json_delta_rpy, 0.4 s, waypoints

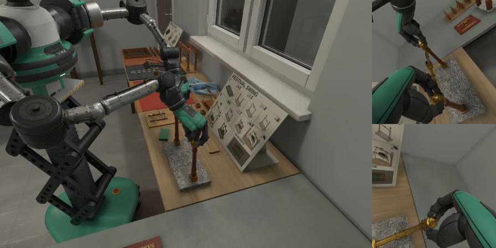R 591 -108 222, 0 1 -100, 95 -31 0, 17, tips 13 31 124, 24 63 126, 6 62 125, -10 43 56, -22 42 51. L 490 88 220, 0 1 -100, -53 85 1, 16, tips 18 -31 124, 23 -62 125, 6 -63 124, -10 -42 56, -22 -42 51. Base. Camera 643 -688 697, -12 81 -58, 99 15 1

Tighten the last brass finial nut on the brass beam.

{"right": {"position": {"x": -0.6, "y": 0.4, "z": 0.8}, "rotation": {"roll": -0.3, "pitch": 0.2, "yaw": -10.9}, "grip": 0.03, "thumb": {"thumb_x": 5.8, "thumb_y": 7.9, "thumb_z": -2.2}, "index": {"index_x": -1.2, "index_y": -5.5, "index_z": -1.4}, "middle": {"middle_x": -0.3, "middle_y": -5.9, "middle_z": -2.2}, "ring": {"ring_x": -0.1, "ring_y": 0.5, "ring_z": -0.5}, "little": {"little_x": 0.7, "little_y": -0.8, "little_z": 0.6}}, "left": {"position": {"x": -0.2, "y": -0.6, "z": 0.6}, "rotation": {"roll": -0.4, "pitch": 0.1, "yaw": -10.9}, "grip": 0.00, "thumb": {"thumb_x": -6.1, "thumb_y": -16.2, "thumb_z": -5.1}, "index": {"index_x": -1.0, "index_y": 6.7, "index_z": -2.3}, "middle": {"middle_x": -0.1, "middle_y": 5.4, "middle_z": -2.1}, "ring": {"ring_x": -0.2, "ring_y": -0.1, "ring_z": 0.0}, "little": {"little_x": 0.4, "little_y": 0.1, "little_z": -0.1}}, "base": {"forward": 0.1, "left": 0.0, "turn_left": 0.0}}
